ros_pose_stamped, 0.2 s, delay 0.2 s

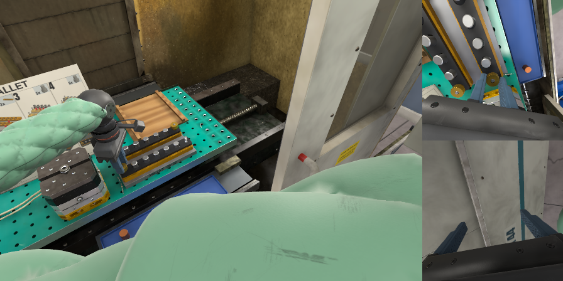R 240 -274 725, 81 8 -58, -57 -10 -81, 110. L 690 390 1018, 0 0 -100, -87 49 0, 26. Base. Camera 135 370 1568, 64 -32 -70, -49 -87 -4
right_pose: {position: {x: 0.2396, y: -0.2744, z: 0.7248}, orientation: {x: -0.671, y: 0.583, z: -0.315, w: 0.334}}
right_gripper: {position: 0.1100}
left_pose: {position: {x: 0.6896, y: 0.3895, z: 1.0178}, orientation: {x: 0.505, y: -0.863, z: 0.000, w: 0.001}}
left_gripper: {position: 0.0258}
base: {forward: 0.0000, left: 0.0000, turn_left: 0.000}

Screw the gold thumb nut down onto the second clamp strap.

right_pose: {position: {x: 0.2396, y: -0.2747, z: 0.7246}, orientation: {x: -0.671, y: 0.583, z: -0.314, w: 0.334}}
left_pose: {position: {x: 0.6897, y: 0.3887, z: 1.0180}, orientation: {x: 0.069, y: -0.998, z: 0.000, w: 0.002}}
left_gripper: {position: 0.0003}
